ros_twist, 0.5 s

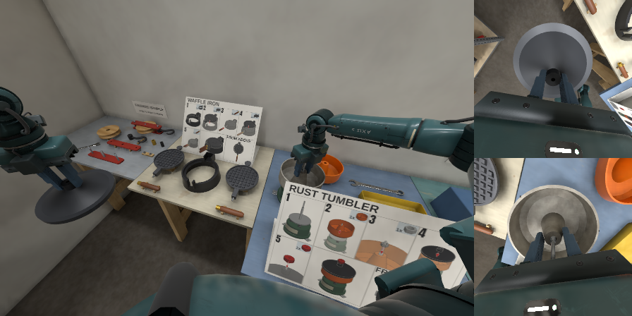R 474 -380 161, 0 0 -100, 9 -100 0, 37. L 497 306 289, 1 0 -100, -1 -100 0, 27. Base. Head -16 41. Camera 111 -23 616, 73 -21 -66, -27 -96 0

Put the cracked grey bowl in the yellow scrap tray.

right_twist: {linear: {x: -0.001, y: 0.000, z: 0.073}, angular: {x: 0.00, y: 0.00, z: 0.00}}
right_gripper: {position: 0.000}
left_twist: {linear: {x: 0.000, y: 0.000, z: 0.000}, angular: {x: 0.00, y: 0.00, z: 0.00}}
left_gripper: {position: 0.001}
cmd_vel: {linear: {x: 0.000, y: 0.000}, angular: {z: 0.000}}
head: {pan: 0.00, tilt: 0.00}
